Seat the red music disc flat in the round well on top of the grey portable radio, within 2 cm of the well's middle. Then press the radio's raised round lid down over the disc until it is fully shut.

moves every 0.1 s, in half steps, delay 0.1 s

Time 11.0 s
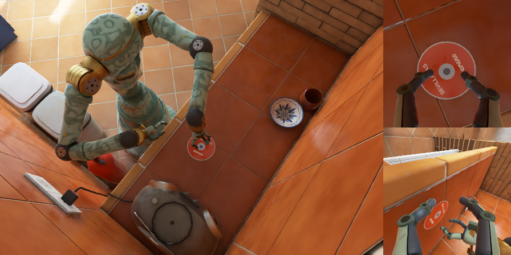C570 R470756340565561545529425559031t500479597i500521597e381744316 L509761325516594470412500452036t500524596i500477597e507704399

R494506513509508492500 L507536485
R490510521513512488500 L507540485
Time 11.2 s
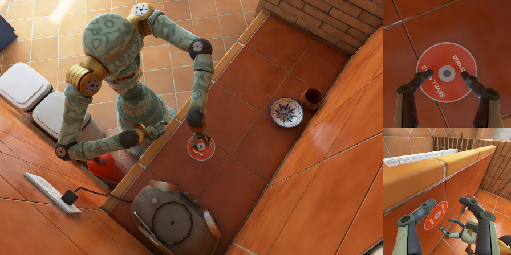C570 R470757341567558546529423556031t500479597i500521597e380744316 L510764324516594470412500452036t500524596i500477597e507705398

R485514527516514485500 L506536490
R484518531520516483500 L505530497
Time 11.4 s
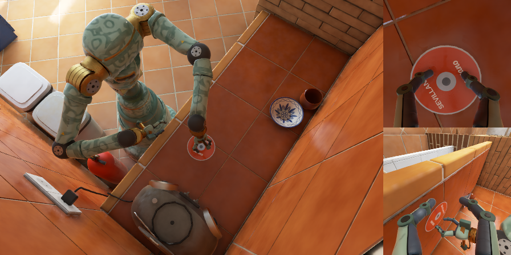C570 R469758343572552545528418550031t500479597i500521597e377745318 L510769322516594470412500452036t500524596i500477597e505709396

R484520531523518480500 L503522503
R484520531523520480500 L494514516
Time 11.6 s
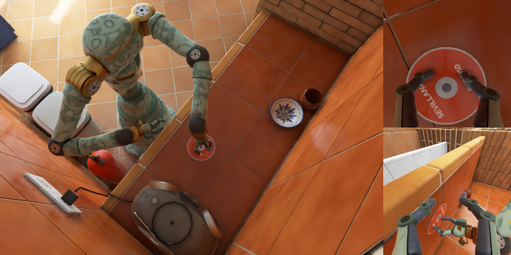C570 R468760346578544545525413542031t500479597i500521597e372746321 L511771321516594470412500452036t500524596i500477596e504711395

R485520529521520481500 L485512529i500499501
R488520529523520480500 L476512546e519480524
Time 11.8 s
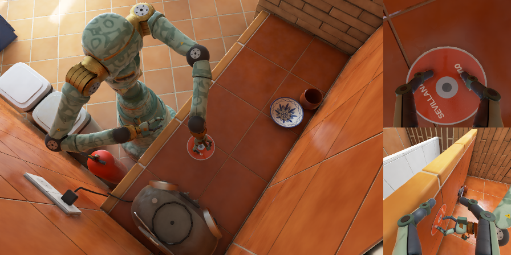C570 R466762348583537543522409535031t500479597i500521597e368748326 L511771322516594469412500452036t500524596i500477596e505711395

R488520532523518480500 L470510559t500500501e522474532
R488522532521518481500 L462512571i500498502e524480539
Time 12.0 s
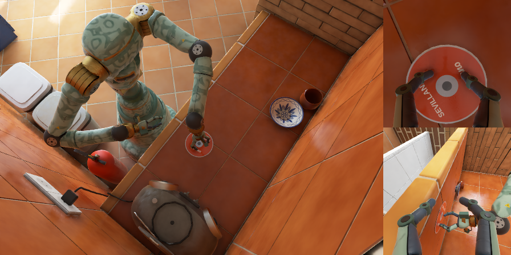C570 R465765352589524538516404523031t500479597i500521597e364750331 L508771327517594469412500453036t500524596i500477596e507709398

R491524532521518481500 L460512577
R498530530521518481500 L458514582
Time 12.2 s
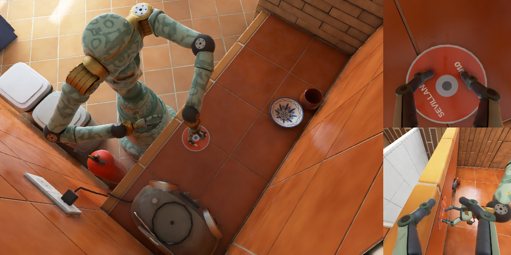C570 R464767355593515534511402515031t500479597i500521597e361753337 L504771334516594469412500453036t500524596i500477596e510706402

R506532529519518485500 L456514587i500497502
R510528525513514488500 L455514588t500501501
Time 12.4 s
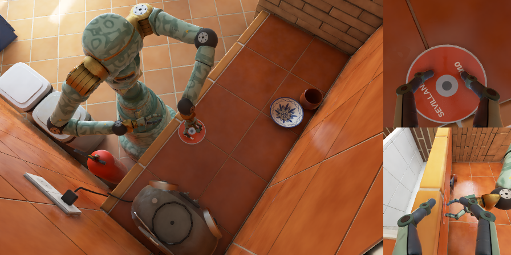C570 R464770358596506528505400506031t500479597i500521597e360758347 L500771342517594469412500453035t500524596i500477596e512703407

R511520518509508492500 L458514582
R508510509 L461514572
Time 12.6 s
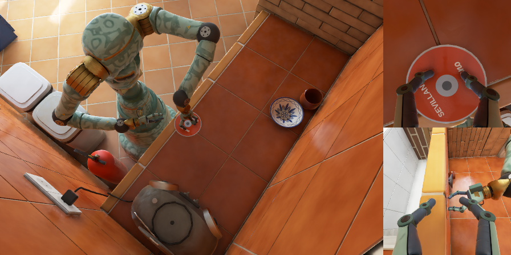C570 R465773360597501524501400501031t500479597i500521597e361763358 L495771350517594469412500453035t500524596i500477596e514702412

R503504503501500498500 L467514562i500496502
L475514550
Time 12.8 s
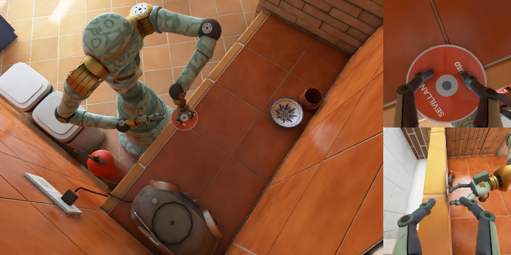C570 R466774361597500523500400500031t500479597i500521597e362765362 L492771356517594469412500453035t500524596i500477596e516701415

L481512537
L489512522e500502500
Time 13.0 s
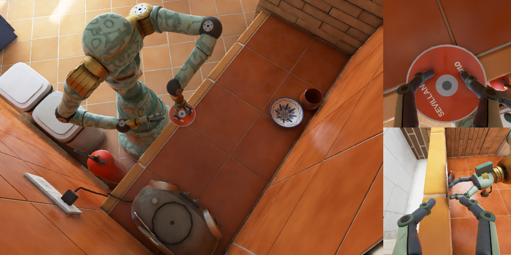C570 R466774360597500523500400500031t500479597i500521597e362765362 L490771360517594469412500453035t500524597i500477596e516701418

Li500495502
R500498503
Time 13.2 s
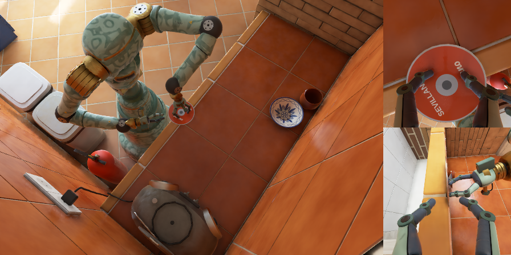C570 R466774360597500523500400500031t500479597i500521597e362765362 L489771362517594469412500453036t500524597i500477597e516701418

R500498503
R503498503
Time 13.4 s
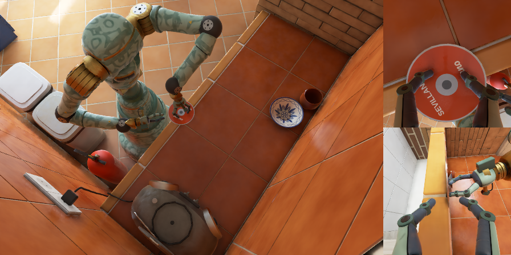C570 R466774360597500523500400500031t500479597i500521597e362765362 L489771362517594469412500453036t500524597i500477597e516700418

R516498506 Lt500502500i500495502
R532498509
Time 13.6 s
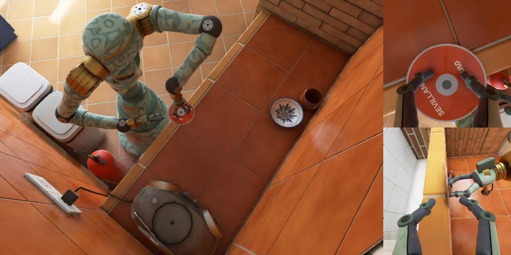C570 R466774361597500523500400500031t500479597i500521597e363765362 L489771362517594469412500453036t500524597i500477597e516700418

R539498510
R536498510
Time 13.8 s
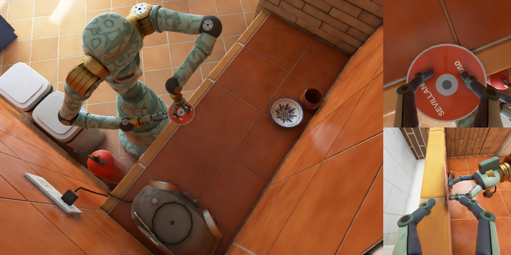C570 R470774362597500523500400500031t500479597i500521597e365767359 L489771362517594469412500453036t500524596i500477597e516700418

R522498508 Li500494502
L498512506
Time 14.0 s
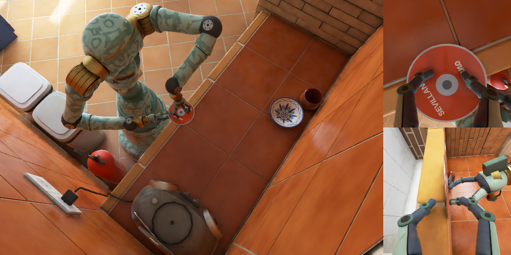C570 R474774362597500523500400500031t500479597i500521597e369768356 L489771362517594470412500453036t500524596i500477597e516700418

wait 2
Rt500506500i500494500 Li500493502
R502498501 L498510506
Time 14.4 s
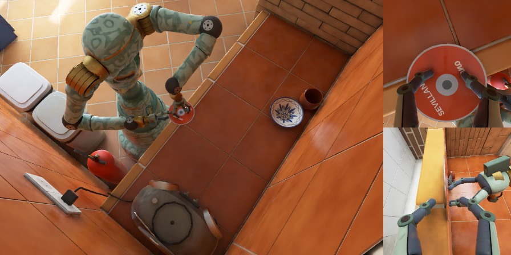C570 R474774363597500523500400500031t500479597i500521597e370768355 L489771362517594470412500453036t500524596i500477597e516700418

Rt500506500
Rt500506500i500494500 L498508506
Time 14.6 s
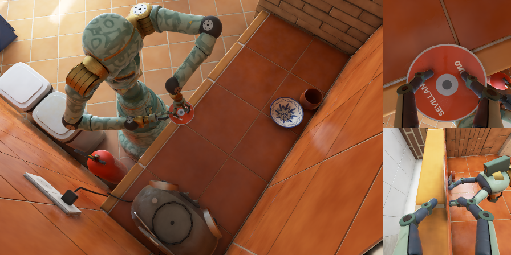C570 R474774362597500523500400500024t500483597i500518597e370768355 L489771362517594470412500453036t500524596i500477597e516700418

Rt500506500i500494500 L499506507
Rt500506500i500494500 Li500492502
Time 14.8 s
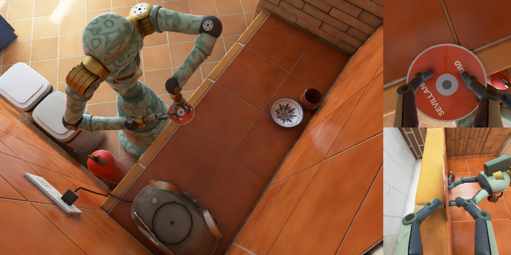C570 R475773362597500523500400500018t500486597i500515597e370768355 L489771362517594470412500453036t500524596i500477597e516700418

Rt500506500i500494500 L499506507
Rt500506500i500494500 Lt500499500i500492501
